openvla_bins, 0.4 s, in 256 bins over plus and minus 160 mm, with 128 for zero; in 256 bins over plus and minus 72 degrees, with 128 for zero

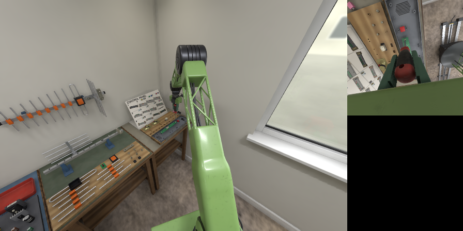R 19 -57 1127, 1 83 56, 77 36 -53, 32. Base. Camera 760, 0 -83 -56

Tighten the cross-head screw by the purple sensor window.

128 130 129 128 128 128 1 128 128 128
